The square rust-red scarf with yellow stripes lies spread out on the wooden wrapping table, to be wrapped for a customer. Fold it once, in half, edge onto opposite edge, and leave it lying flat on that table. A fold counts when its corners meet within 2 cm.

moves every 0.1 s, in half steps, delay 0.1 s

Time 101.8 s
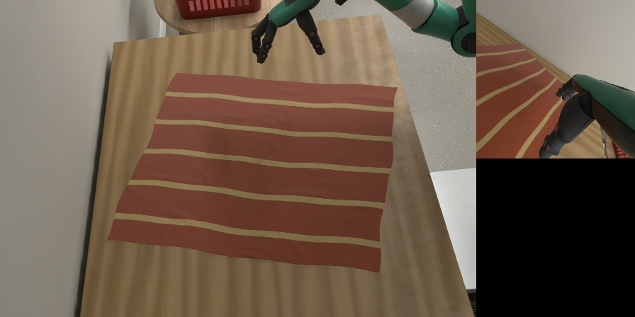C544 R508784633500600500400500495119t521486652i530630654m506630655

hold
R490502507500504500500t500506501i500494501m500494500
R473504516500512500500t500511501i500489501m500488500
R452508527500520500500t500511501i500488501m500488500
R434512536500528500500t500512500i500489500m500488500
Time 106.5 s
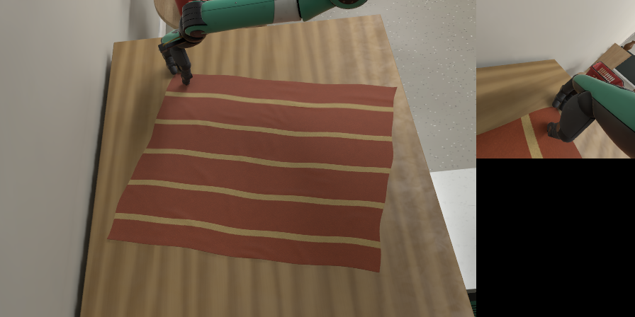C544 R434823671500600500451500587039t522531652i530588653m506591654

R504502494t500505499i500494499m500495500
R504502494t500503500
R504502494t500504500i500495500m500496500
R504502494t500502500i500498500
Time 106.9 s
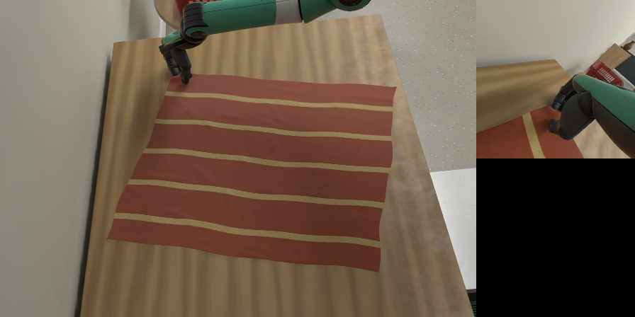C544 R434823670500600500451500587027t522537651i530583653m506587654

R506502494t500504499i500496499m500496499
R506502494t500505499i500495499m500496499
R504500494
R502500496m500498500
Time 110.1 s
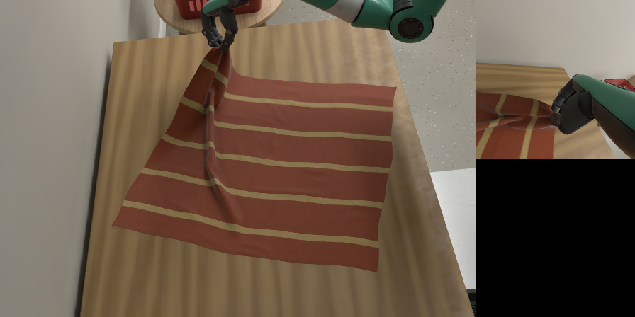C544 R468794660498599486419506558000t523551650i530570653m506572653

R593464482488468499500
R595470482488468499500
R599478480490470501500
R601486480490470501500
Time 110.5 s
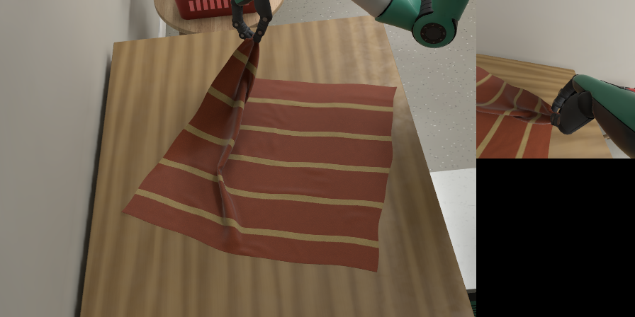C544 R489786655500598479407508537000t523551650i530570653m506572653

R599496480488470501500
R599504480488468499500
R601512480490468499500
R599518480490470501500
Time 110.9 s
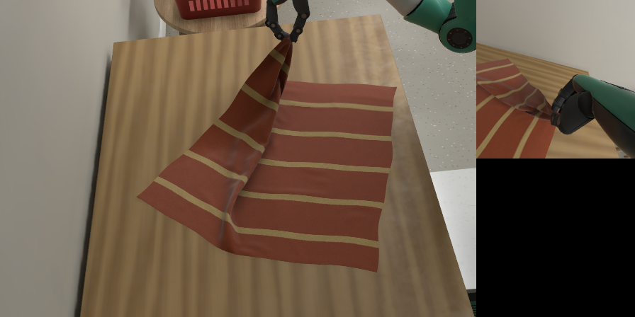C544 R511785651504596473401508514000t523551650i530570653m506572653

R597526480490470501500
R593536480490470501500
R591544482488470501500
R589552482490468501500
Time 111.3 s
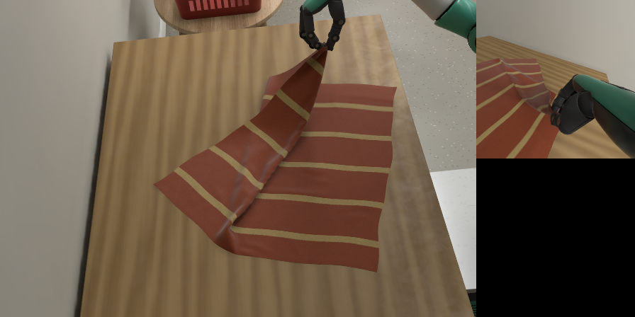C544 R533792646508594468401505491000t523551650i530570653m506572653

R583560483490468501500
R577564483490470501500
R569566486490472499500
R559564488492474499500
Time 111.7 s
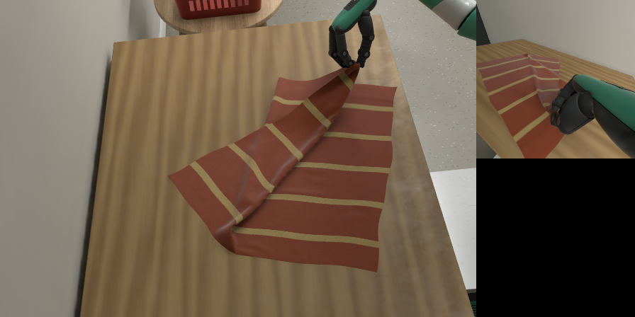C544 R551804642514592464405502468000t523551650i530570653m506572653

R544552491494480500500
R530538494496486500500
R516524497498490500500
hold
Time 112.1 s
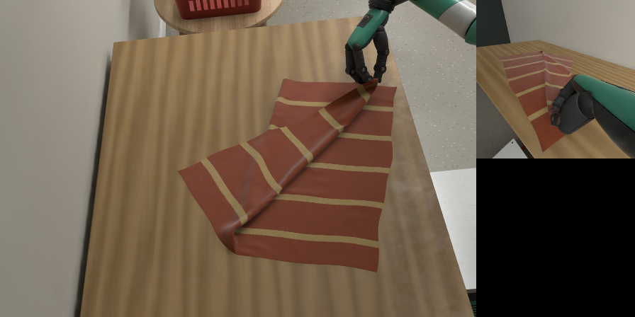C544 R560815640518591462410499456000t522551650i530570653m506572653

hold
hold
R510508499
R522516499
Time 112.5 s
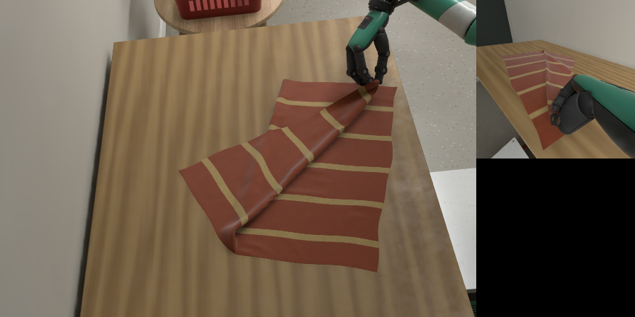C544 R560815640519591462411499454000t522551650i530570653m506572653

R526518496
R524516497
R514510499t500498501i500501501m500502501
Rt499490502i500507501m500506501
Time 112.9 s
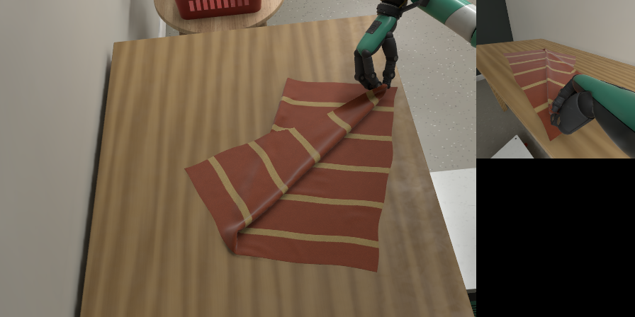C544 R565819639518591462411499455000t522551650i530570653m506572653

Rt499485503i500511502m500509502
Rt499486502m500508501
hold
hold
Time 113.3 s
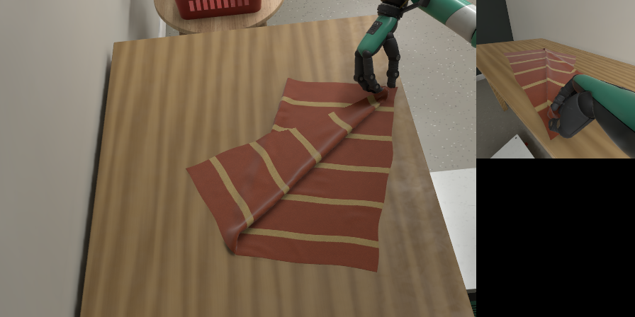C544 R565819639519591462411499454021t521538653i530579655m506580655

Rt500499500
R500496500
R500482500
R498470498
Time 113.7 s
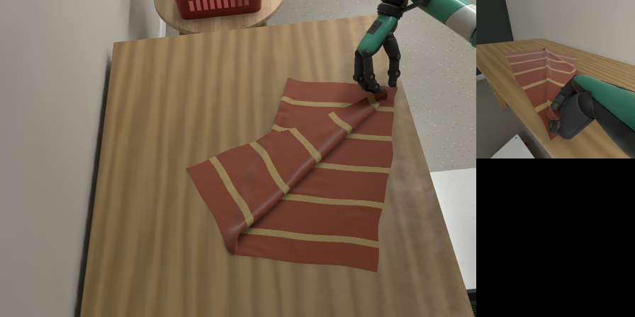C544 R565818639519591462411499454026t521535653i530581655m506582655

R490466495
R481468491
R488482493
R496494498
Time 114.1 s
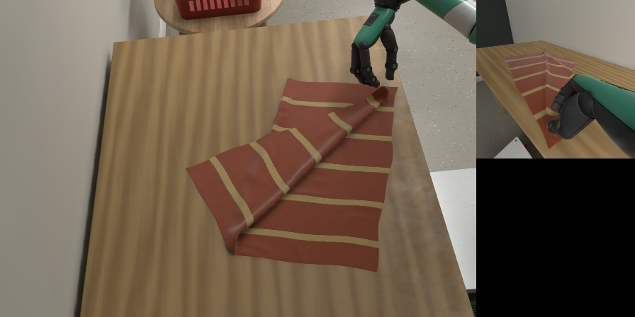C544 R563812638519591463411500454026t521535653i530581655m506582655

hold
hold
hold
R469512492496500506500
R445524485493500512500
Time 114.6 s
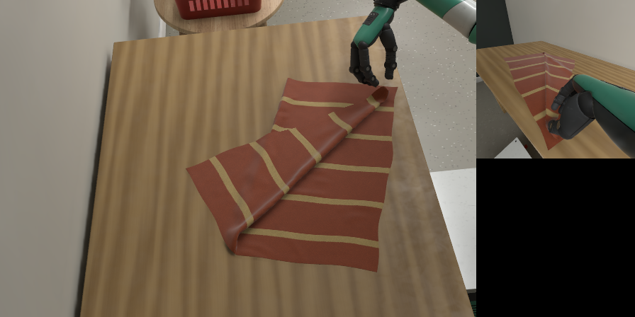C544 R562812638518591462411499454026t521535653i530581655m506582655

R461532488495500510500
R488538497
R498532500
R500522500
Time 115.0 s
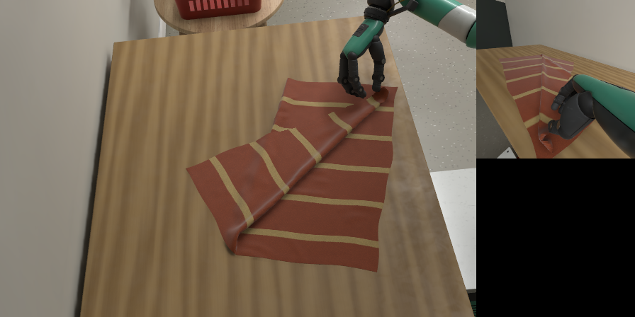C544 R555818636514590459411493454026t521535653i530581655m506582655

R500512500
hold
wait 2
R502502502t500497500i500503500m500503500
R504502502502500498500
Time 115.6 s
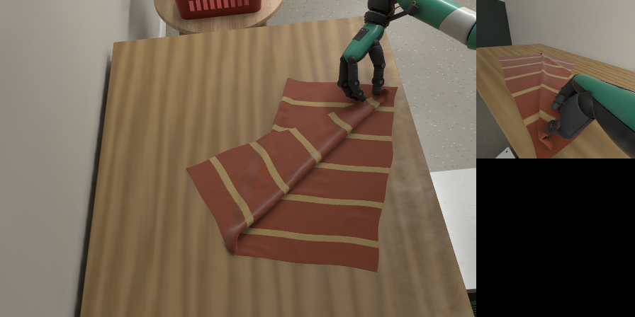C544 R555821636513590459411492455026t521535653i530581655m506582655

R506500502m499503500
R506500504t500497500i500504500m499505500
R506502504500500498500i500503500
R504502502t500495500i500505500m500506500
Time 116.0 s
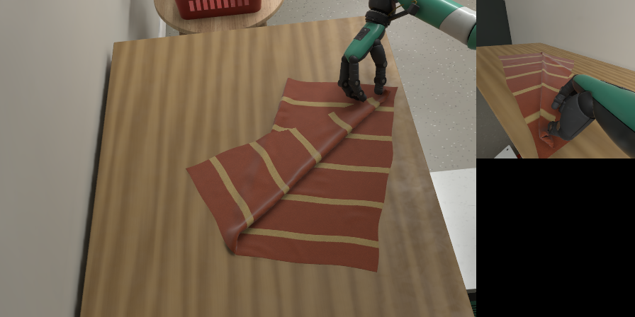C544 R556821636514591460411493454032t521532653i530584655m506585654

R504500502502500498500t500497500i500502500m500504500
R506500504t500494500i500505499m500508500
R506500504500500498500t500497501i500502500m500505501
R504500502t500494500i500506500m500508500
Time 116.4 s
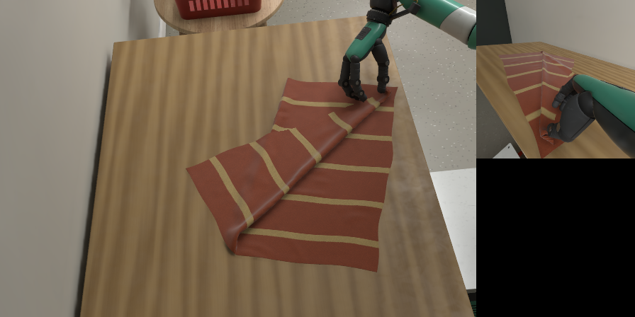C544 R557821637515591460411494454043t521527653i530589655m506592654

R504500502t501497500i500503500m500505500
R506500502t501494500i500506500m500508500
R506500502502500498500t500497500i500503500m500503501
R504500502t500494500i500506500m500504500
